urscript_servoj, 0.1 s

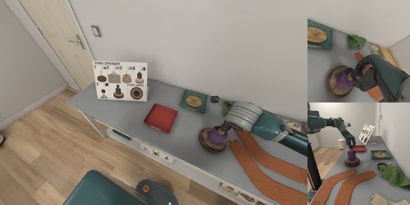R joints 87 54 -95 124 49 -94 104, 498 -183 174, 0 0 -100, 83 -55 0, 30, tips 16 24 124, 24 70 125, 6 68 125, -10 40 63, -21 40 57. Torso joints 694. Base. Camera 125 31 633, 60 29 -75, 43 -90 0
servoj([1.5189, 0.9426, -1.6581, 2.1669, 0.8474, -1.6469, 1.8165])
rq_move(175)
set_thumb([0.016, 0.024, 0.124])
set_index([0.024, 0.070, 0.125])
set_middle([0.006, 0.068, 0.125])
set_ring([-0.010, 0.040, 0.063])
set_little([-0.021, 0.040, 0.057])
set_torso([0.694])
set_base([0.000, 0.000, 0.0000])

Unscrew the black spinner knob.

servoj([1.5310, 1.1209, -1.6717, 2.2023, 0.8602, -1.2336, 1.2662])
rq_move(214)
set_thumb([0.017, 0.039, 0.120])
set_index([0.023, 0.062, 0.123])
set_middle([0.006, 0.060, 0.122])
set_ring([-0.010, 0.040, 0.061])
set_little([-0.020, 0.040, 0.056])
set_base([0.000, 0.000, 0.0003])
